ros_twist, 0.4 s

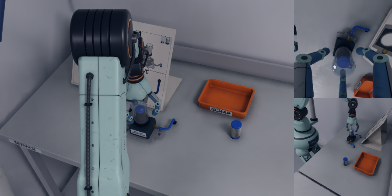R 427 172 105, 0 0 -100, 97 -23 0, 77, tips 0 -47 147, 41 23 147, -41 23 146. Base. Camera -215 -246 917, 61 37 -70, 43 -90 -10

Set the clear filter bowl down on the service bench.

twist: {linear: {x: 0.000, y: -0.004, z: -0.001}, angular: {x: 0.00, y: 0.00, z: -2.06}}
gripper: {position: 0.078}
thumb: {thumb_x: 0.000, thumb_y: 0.000, thumb_z: 0.000}
index: {index_x: 0.000, index_y: 0.000, index_z: 0.000}
middle: {middle_x: 0.000, middle_y: 0.000, middle_z: 0.000}
cmd_vel: {linear: {x: 0.000, y: 0.000}, angular: {z: 0.000}}
